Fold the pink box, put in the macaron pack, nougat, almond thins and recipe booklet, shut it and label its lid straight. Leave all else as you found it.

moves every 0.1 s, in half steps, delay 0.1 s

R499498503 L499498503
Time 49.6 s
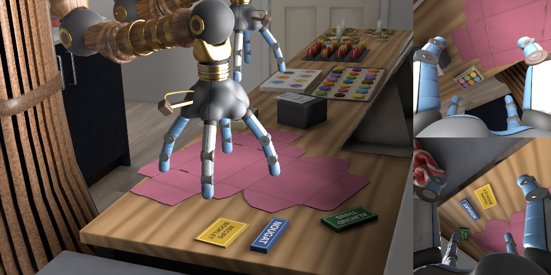C520 R495613516500600500520500598195t500390679i609500679m500609679r391500679e421555588 L517598663500600500480500402196t500610679i610500679m500390679r390500679e432561715

E507508
E522525
R497496502 L497500502 E535539
E534538
hold
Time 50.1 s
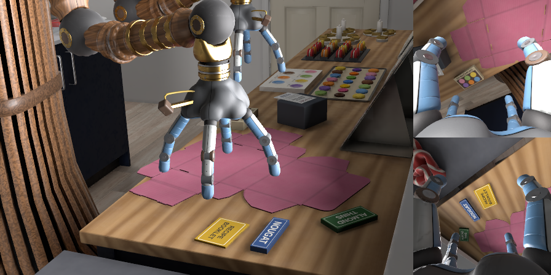C520 R495613516500600500520500598195t500390679i609500679m500609679r391500679e421555588 L516598663500600500480500402196t500610679i610500679m500390679r390500679e433561715

L499498503
R499498503
hold
hold
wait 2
B496498495
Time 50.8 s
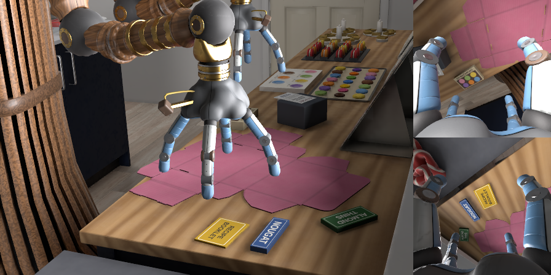C520 R495613516500600500520500598195t500390679i609500679m500609679r391500679e421555588 L517598663500600500480500402196t500610679i610500679m500390679r390500679e433561715

B485494482
B470489465
B459486452
B455485447
B458485451
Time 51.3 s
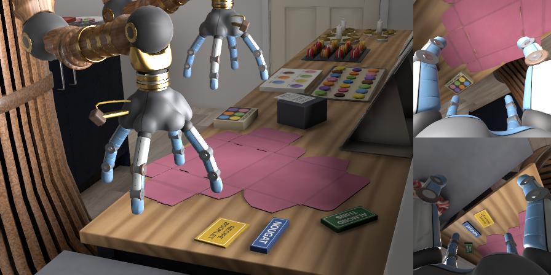C520 R460613500499600500531500595195t500390679i609500679m500609679r391500679e399556582 L499598644500600500469500405196t500610679i610500679m500390679r390500679e423562707

B469489463
B485495481
hold
hold
hold
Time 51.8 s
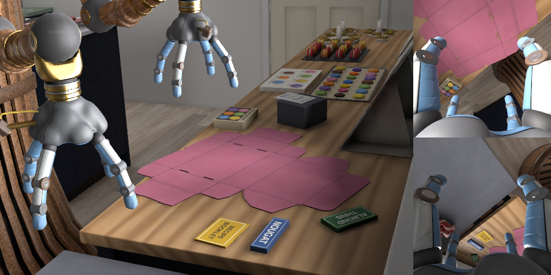C520 R432612492500600500540500592195t500390679i609500679m500609679r391500679e374555577 L484598631500600500461500408196t500610679i610500679m500390679r390500679e412561699

hold
hold
hold
hold
hold
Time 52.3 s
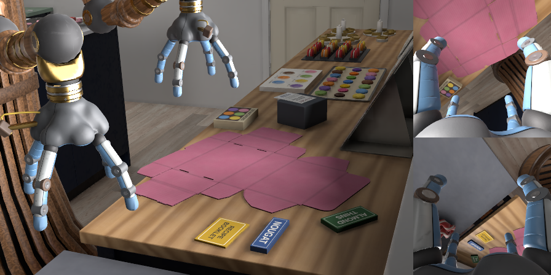C520 R431613491500600500540500592195t500390679i609500679m500609679r391500679e374555578 L483598630501600500460501408196t500610679i610500679m500390679r390500679e412561699

hold
Lt500505498i505500498m500503500r503500500
Lt500522487i514500493m500511503r511500503
Lt500524485i516500492m500519505r519500505
Lt500523484i515500492m500519505r519500505
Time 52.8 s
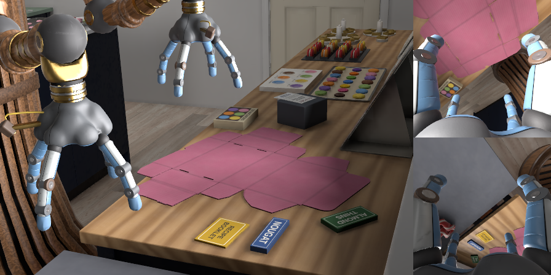C520 R433613491500600500540500592195t500390679i609500679m500609679r391500679e375555577 L484598631500600500460500408196t500623672i618500675m500396680r396500680e413561699

Lt500514490i514500492m500519504r519500504
R500498503 Li512500492m500519503r519500503
Lt500503497i510500492m500519501r519500501
Li507500494m500519501r519500501
Lm500519500r519500500
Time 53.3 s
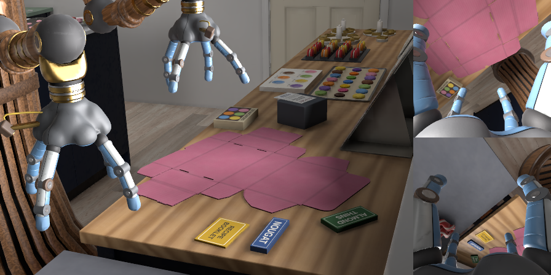C520 R432613491500600500540500592195t500390679i609500679m500609679r391500679e375555577 L484598631500600500460500408196t500642658i637500663m500426686r426500686e413561699

Lm500519499r519500499
Lm500519498r519500498
Li501500499m500519496r519500496
Lm500518496r518500496
Lm500518495r518500495
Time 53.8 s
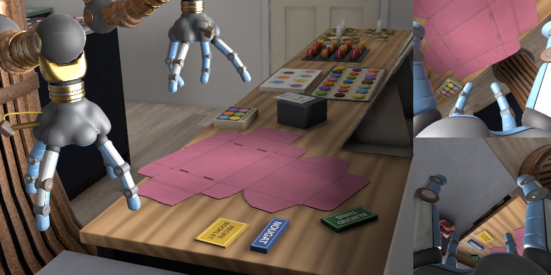C520 R432613491500600500540500592195t500390679i609500679m500609679r391500679e375555577 L484598631500600500460500408168t500642658i640500661m500455683r455500683e413561699

L498498504m500518494r518500494
L496498505m500517493r517500493
Lm500517492r517500492
Lm500516491r516500491
Lm500516491r516500491
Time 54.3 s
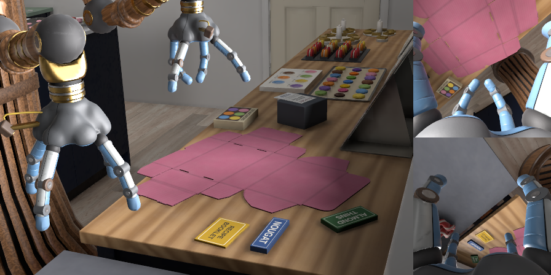C520 R432613491500600500540500592195t500390679i609500679m500609679r391500679e375555577 L484598631500600500460500408141t500642658i640500660m500481673r481500673e412562699

Lm500515490r515500490
Rt500507503i496500502m500496502r504500502 Lm500514489r514500489
Rt500541512i482502507m500482507r518501507 Lm498514489r514498489
Rt500579509i456503512m499456512r544502512 Lm497514489r514496489
Rt500606491i433505509m499433509r567503509 Lm496513488r513495488
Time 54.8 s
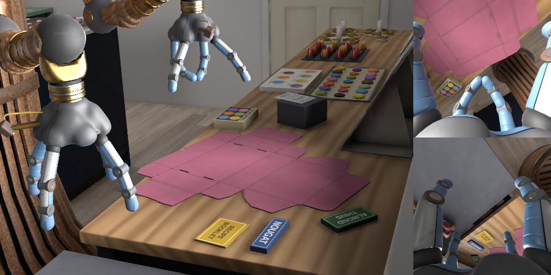C520 R432613491500600500540500592166t500414688i600501683m500600683r400500683e375555577 L484598631500600500460500408128t500642658i640500660m505495664r495506664e412561699

Rt500600468 Lm495513488r513494488
Rt500561471i468502500m500468500r532502500 Lm493513488r513494488
Rm500490500 Lm493513488r513493488
Rt500504497i496500499m500496499r504500499
Rt500493505i485498489m500484489r515499489 Lm492513488r512492488
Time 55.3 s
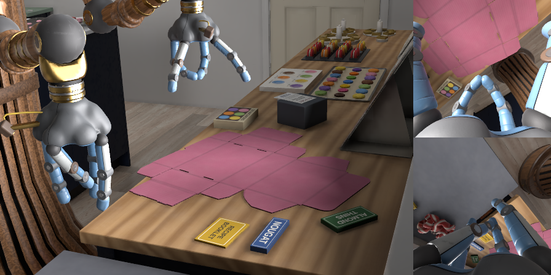C520 R432613491500600500540500592000t500527661i540505690m499541691r460504690e375555577 L484598631500600500460500408124t500642658i640500660m508498660r499508659e412561699

Rt500488509i485497471m501488470r513498472 Lr512492488
Rt500484511i494496450m501494451r506497450 Lm492512488r512492488
Rt500479513i508497453m501504451r492497453 Lm491512488
Ri512498475m501499466r489499474 Lm491512488r512491488
Rt500488507m500504488 Lm491512488r512491488
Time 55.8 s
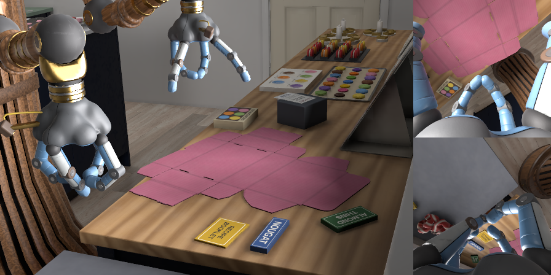C520 R432613491500600500540500592003t500507675i527501637m500530640r472500638e375555577 L484598631500600500460500408123t500642658i640500660m509499658r500509657e412561699

Ri505500497m500503496r496500497 Lr512491488
Lm491512488r512491488
Rm500501497 Lt500496504i496500503m491496507r497491506
Rr499500499 Lt500477517i486500510m491494508r493491508
Lt500475517i483500510m491494507r494491507
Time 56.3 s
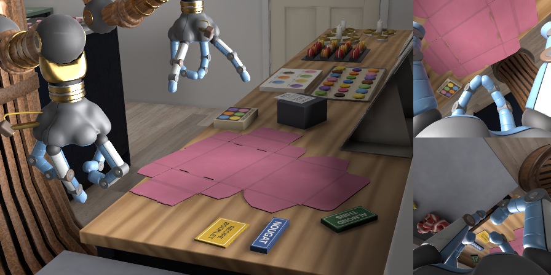C520 R432613491500600500540500592014t500500679i534500632m500534632r466500632e375555577 L484598631500600500460500408123t500639660i638500662m507497661r497507661e412561699

Lt500473515i483500510m494496505r495495505
Lt500471512i482500509m497497505r498497505
Lt500470509i482500508m498498504r498497504
Lt500473505i482500507m499497504r498498504
Lt500481501i481500506m499497504r497499504
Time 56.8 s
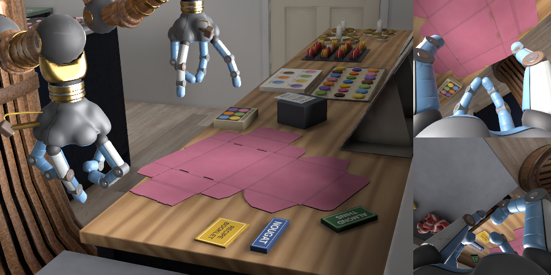C520 R432613491500600500540500592014t500500679i535500632m500534632r466500632e375555577 L484598631500600500460500408085t500592684i611500677m501488671r489501670e412561699

Lt500485499i481500505m499497504r496499504
Lt500486498i481500504m500496504r496500504
Lt500486497i481500503m500496504r496500504
Lt500487496i483500501m500496503r496500504
Li487500500
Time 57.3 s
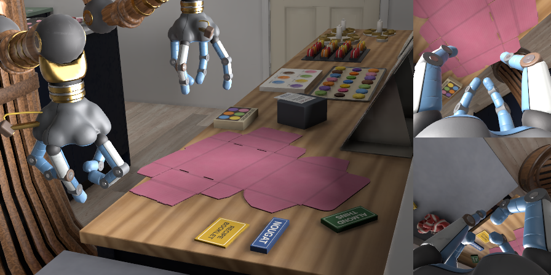C520 R432613491500600500540500592014t500500679i535500632m500534632r466500632e375555577 L484598631500600500460500408065t500567681i583500684m500482677r482500677e412561699

L498500501500504500500t500495498i491500499m500499501
L498502501500510497500i492500499
L500504500502516496500i493500498
L503508500504524495500i493500498
L503510500504530495500i494500498
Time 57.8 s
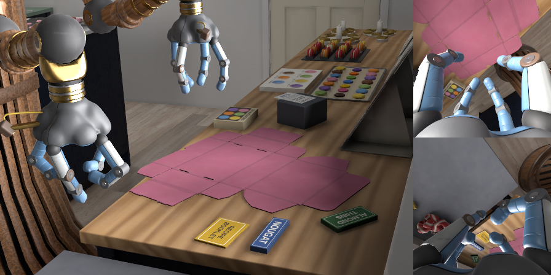C520 R432613491500600500540500592014t500500679i535500632m500534632r466500632e375555577 L484599630502600501452502412060t500560679i568500682m500480679r481500679e412562700

L501512502504532495500i494500498
L501512502504532492500i495500498
L503512500504534492500
L503510500503534493500
L501512502504534495500
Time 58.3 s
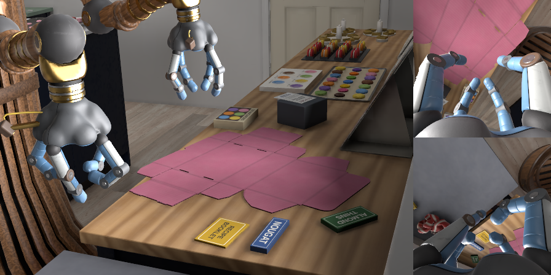C520 R432613491500600500540500592014t500500679i535500632m500534632r466500632e375555577 L485603630509600504427509432060t500560679i560500679m500480679r481500679e411562701

L500514500505534494500
L502514499504534492500
L502512499504534492500
L502512499503532493500
L502512499503532493500
